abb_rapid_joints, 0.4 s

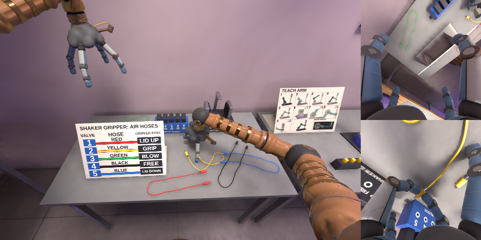R joints 41 60 -91 104 46 -89 -26, 708 -119 39, 28 -1 -96, 3 100 0, 9, tips 0 -14 163, 134 0 166, 0 15 164, -128 0 171. L joints 46 106 -78 76 -77 105 -57, 765 336 477, 0 0 -100, 0 -100 0, 195, tips 0 110 179, 110 0 179, 0 -110 179, -110 0 179. Torso joints 335. Base. Camera 119 -2 783, 72 -3 -70, -4 -100 0
T_ROB_R: MoveAbsJ [40.9,60.4,-91.2,104.3,46.3,-88.9,-26.5], vmax, fine, tool0;
T_ROB_R: g_MoveTo 8.8;
T_ROB_R: Set_thumb [0.0,-13.7,163.4];
T_ROB_R: Set_index [134.1,-0.1,166.5];
T_ROB_R: Set_middle [0.4,14.7,163.5];
T_ROB_R: Set_ring [-127.5,0.1,170.8];
T_ROB_L: MoveAbsJ [46.0,106.3,-78.1,75.9,-76.7,105.0,-56.6], vmax, fine, tool0;
T_ROB_L: g_MoveTo 195.4;
T_ROB_L: Set_thumb [0.0,109.8,178.8];
T_ROB_L: Set_index [109.8,0.0,178.8];
T_ROB_L: Set_middle [0.0,-109.9,178.8];
T_ROB_L: Set_ring [-109.8,0.0,178.8];
Set_torso [334.8];
Set_base [0.0,0.0,0.0];

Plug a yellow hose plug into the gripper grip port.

T_ROB_R: MoveAbsJ [41.1,60.2,-91.6,104.3,44.6,-88.0,-26.0], vmax, fine, tool0;
T_ROB_R: g_MoveTo 0.0;
T_ROB_R: Set_thumb [0.0,-10.4,161.1];
T_ROB_R: Set_index [128.9,0.0,169.2];
T_ROB_R: Set_middle [0.3,9.6,160.2];
T_ROB_R: Set_ring [-126.5,0.1,171.8];
T_ROB_L: MoveAbsJ [45.9,106.3,-78.1,75.8,-76.7,105.0,-56.6], vmax, fine, tool0;
Set_base [0.2,0.1,0.0];
